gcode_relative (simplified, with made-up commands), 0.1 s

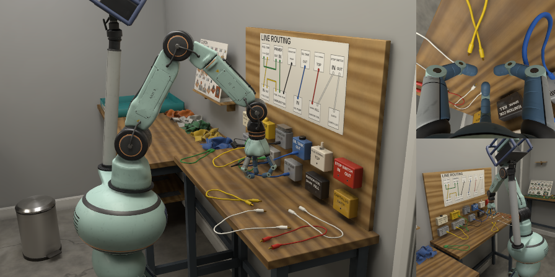R 391 -159 100, 2 -1 -100, 97 24 2, 32, tips 0 -24 132, 21 12 133, -21 12 133. Base. Camera -288 -1510 714, 33 90 -29, 94 -35 -2

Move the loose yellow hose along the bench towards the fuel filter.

G91 G1 X2.1 Y-0.2 Z-2.1 A-0.2 B0.3 C8.0 S32.4
